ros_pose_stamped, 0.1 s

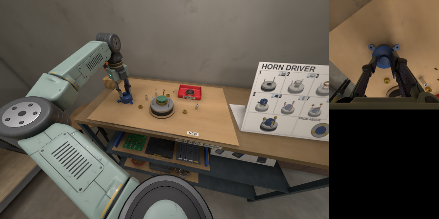R 743 236 70, 0 0 -100, 76 -65 0, 34. Base. Camera 237 1 437, 71 1 -70, 2 -100 0
pose: {position: {x: 0.7426, y: 0.2357, z: 0.0696}, orientation: {x: 0.908, y: 0.419, z: 0.001, w: 0.001}}
gripper: {position: 0.0342}
base: {forward: 0.0000, left: 0.0000, turn_left: 0.000}

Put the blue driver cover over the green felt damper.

gripper: {position: 0.0122}
base: {forward: 0.0000, left: -0.0001, turn_left: 0.000}
